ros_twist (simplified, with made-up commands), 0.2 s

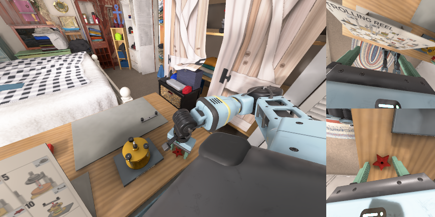R 333 -294 14, 1 0 -100, 98 20 1, 64. L 436 283 338, 0 0 -100, 0 -100 0, 110. Base. Head -42 39. Camera 177 -57 503, 58 -52 -63, -66 -75 0

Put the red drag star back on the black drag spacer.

right_twist: {linear: {x: 0.000, y: 0.000, z: 0.000}, angular: {x: 0.00, y: 0.00, z: 0.00}}
right_gripper: {position: 0.036}
left_twist: {linear: {x: 0.000, y: 0.000, z: 0.000}, angular: {x: 0.00, y: 0.00, z: 0.00}}
left_gripper: {position: 0.110}
cmd_vel: {linear: {x: 0.000, y: 0.000}, angular: {z: 0.00}}
head: {pan: 0.00, tilt: 0.00}
